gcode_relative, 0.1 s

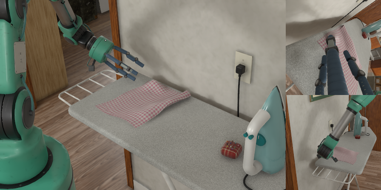R 700 208 941, 33 -82 -47, 17 -44 88, 60. Camera -362 -940 1845, 58 61 -55, 70 -71 -6

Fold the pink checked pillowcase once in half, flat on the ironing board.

G91 G1 X10.0 Y-7.6 Z-2.8
